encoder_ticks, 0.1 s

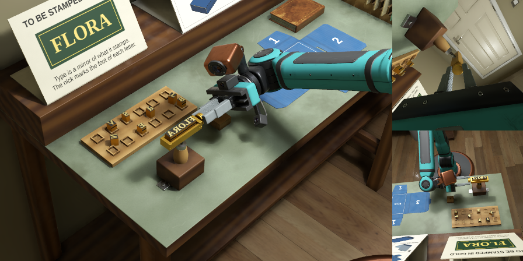R joints 24 -4 126 88 94 -92, 588 9 126, 34 94 0, -82 29 49, 23. Base. Camera 218 947 1059, 27 -67 -69, -91 -41 3
2321,2000,3478,3044,3114,998,23,0,0,2048

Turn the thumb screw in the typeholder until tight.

2321,2000,3479,3047,3115,1401,17,0,0,2048
